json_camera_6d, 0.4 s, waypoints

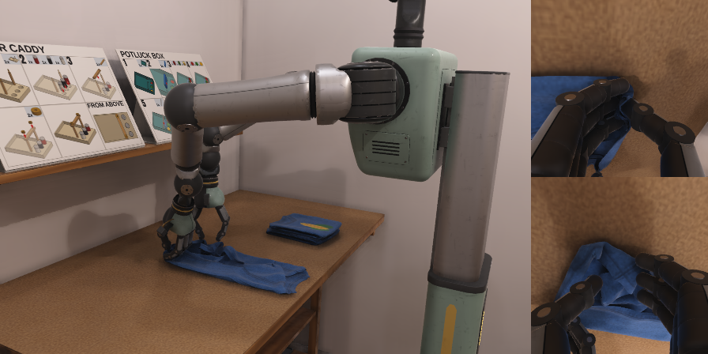R -167 173 1474, 2 99 15, 100 -2 -3, 36, tips 0 -28 145, 23 25 147, 0 26 147, -23 26 147. L -270 212 1391, -28 84 46, -83 -45 31, 0, tips 0 10 144, 23 0 145, 0 -8 148, -23 0 145. Base. Camera 1363, 4 -97 -22
{"right": {"position": [-0.167, 0.173, 1.474], "rotation": [0.026, -0.152, 0.988, 0.999, -0.019, -0.029], "gripper": 0.036, "thumb": [0.000, -0.028, 0.145], "index": [0.023, 0.025, 0.147], "middle": [0.000, 0.026, 0.147], "ring": [-0.023, 0.026, 0.147]}, "left": {"position": [-0.270, 0.212, 1.391], "rotation": [-0.472, 0.297, -0.830, -0.835, -0.453, 0.312], "gripper": 0.000, "thumb": [0.000, 0.010, 0.144], "index": [0.023, 0.000, 0.145], "middle": [0.000, -0.008, 0.148], "ring": [-0.023, 0.000, 0.145]}, "base": [0.000, 0.000, 0.000]}

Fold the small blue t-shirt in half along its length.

{"right": {"position": [-0.168, 0.192, 1.478], "rotation": [0.025, -0.152, 0.988, 0.999, -0.019, -0.028], "gripper": 0.036, "thumb": [0.000, -0.028, 0.146], "index": [0.023, 0.025, 0.147], "middle": [0.000, 0.026, 0.147], "ring": [-0.023, 0.026, 0.147]}, "left": {"position": [-0.270, 0.212, 1.391], "rotation": [-0.472, 0.297, -0.830, -0.835, -0.453, 0.312], "gripper": 0.000, "thumb": [0.000, 0.006, 0.142], "index": [0.023, 0.001, 0.145], "middle": [0.000, -0.001, 0.145], "ring": [-0.023, 0.002, 0.145]}, "base": [0.000, 0.000, 0.000]}
